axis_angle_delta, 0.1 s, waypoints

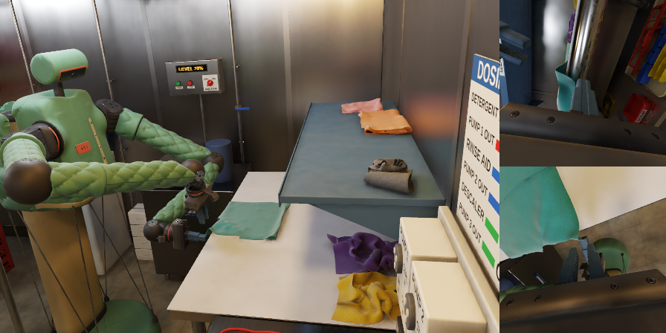R 702 -136 972, -2 25 -97, -13 -96 -25, 16. L 675 -105 871, 100 2 -7, -7 0 -100, 0. Base. Camera 1308 -1341 1646, -30 89 -34, 95 30 -8

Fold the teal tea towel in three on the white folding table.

right position: 0.8 2.0 -1.7; rotation: -0.84 0.18 0.51 10.0
left position: 0.8 0.1 0.0; rotation: 0.21 0.46 -0.86 0.7
base: -0.1 0.0 0.0
